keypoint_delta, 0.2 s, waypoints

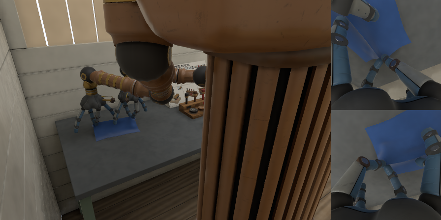R -214 579 1168, 0 100 0, -73 0 68, 0, tips 0 -14 176, 116 0 177, 1 4 176, -116 0 177. L -392 577 1066, 0 100 0, 65 0 -76, 1, tips 0 -5 177, 120 0 176, 1 -25 177, -116 0 177. Base. Camera 640, -1 42 91, 100 1 0

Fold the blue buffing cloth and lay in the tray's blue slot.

R500497501t500504498i500500500m499493495r500500500 L500498500497500503503500496t500497498m499508496r499500500
